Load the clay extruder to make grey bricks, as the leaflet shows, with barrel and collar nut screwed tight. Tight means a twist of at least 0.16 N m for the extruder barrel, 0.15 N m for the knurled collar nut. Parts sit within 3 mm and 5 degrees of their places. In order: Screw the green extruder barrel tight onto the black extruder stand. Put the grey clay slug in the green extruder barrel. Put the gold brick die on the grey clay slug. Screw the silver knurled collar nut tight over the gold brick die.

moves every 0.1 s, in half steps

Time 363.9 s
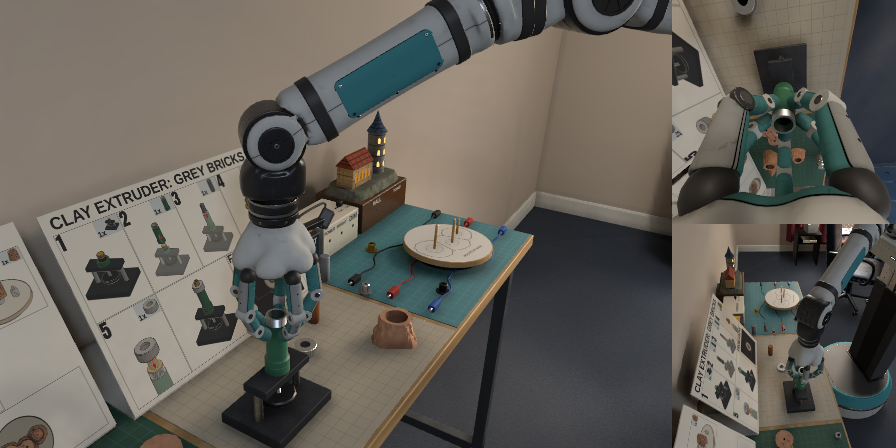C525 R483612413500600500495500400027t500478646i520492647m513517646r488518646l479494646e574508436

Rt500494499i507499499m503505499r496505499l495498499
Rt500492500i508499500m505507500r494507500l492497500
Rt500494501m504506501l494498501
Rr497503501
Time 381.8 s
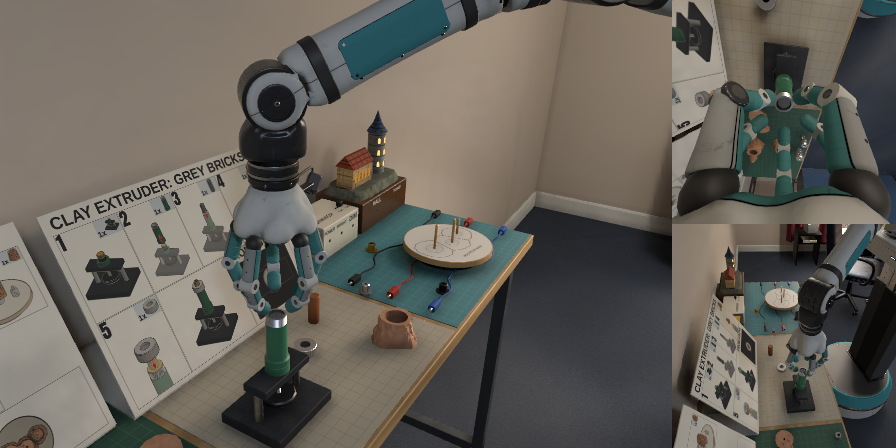C525 R483600413500600500518500402043t500470646i529491646m517524646r483524646l472491646e576500436

R506498513
R510496528
R516494545500498500500
R520494557
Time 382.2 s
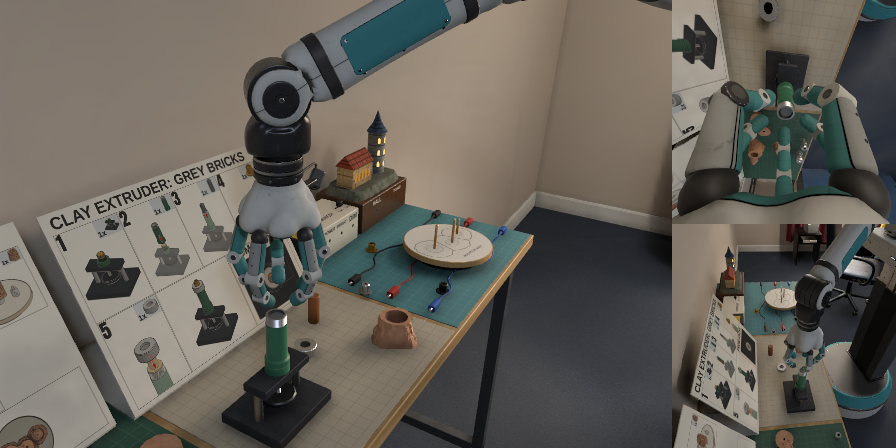C525 R485600418500600500518500402043t500470646i529491646m517524646r483524646l472491646e576496439

R524500574500496500500
R528506585500494500500
R530512587
R530512587500496500500
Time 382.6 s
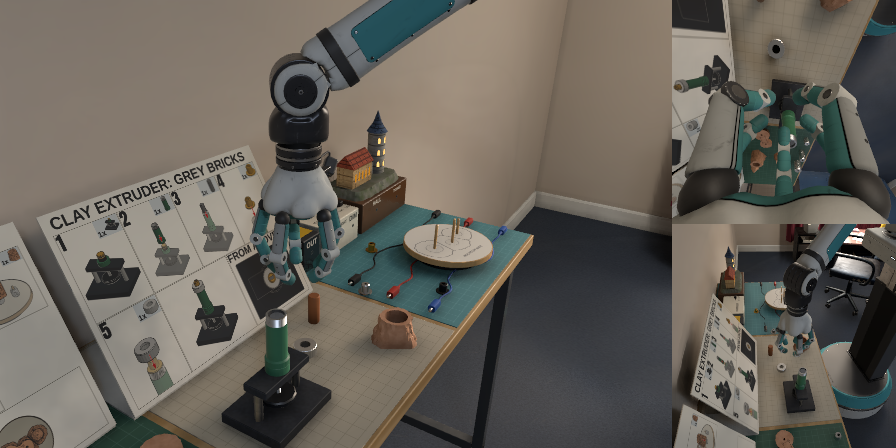C525 R489601433500600500521500402043t500470646i529491646m517524646r483524646l472491646e578488447

R530512587500494500500
R530510589
R532512589502496500500
R530510589502494500500
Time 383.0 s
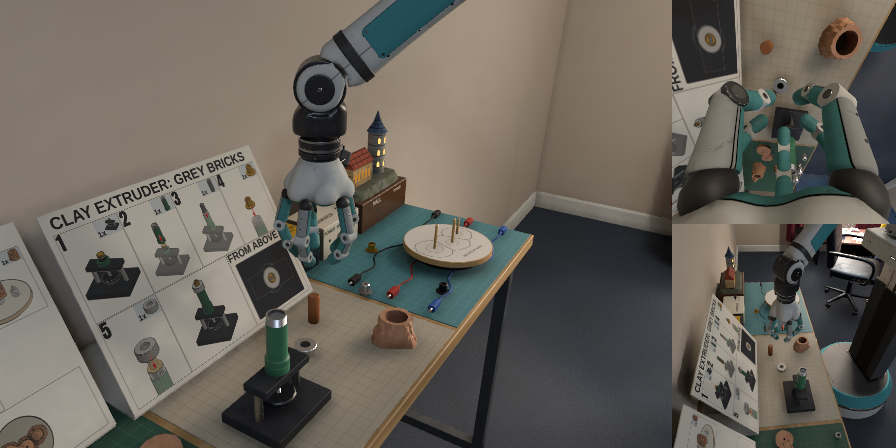C525 R496605455500600500525500403043t500470646i529491646m517524646r483524646l472491646e580483456

R528510587
R526510587500496500500
R526510587500494500500
R530510587
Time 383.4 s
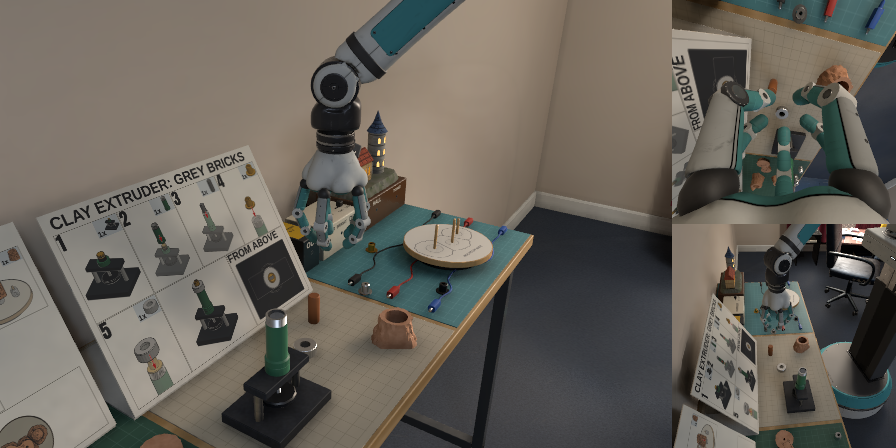C525 R502608474500600500529500404043t500470646i529491646m517524646r483524646l472491646e581481466

R530510589502496500500
R530512589502494500500
R530512587500494500500
R530510585500496500500
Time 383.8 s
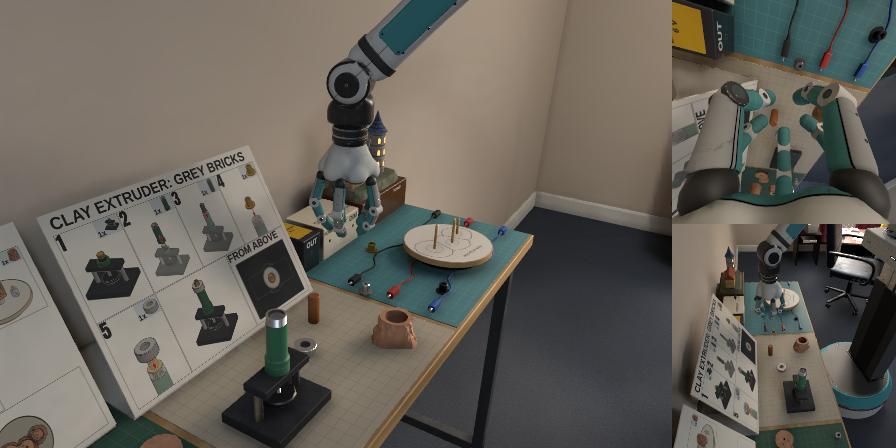C525 R508611494500600500532500405043t500470646i529491646m517524646r483524646l472491646e583481475

R532512587500496500500
R532512587500496500500
R532512587500496500500
R532512587502496500500
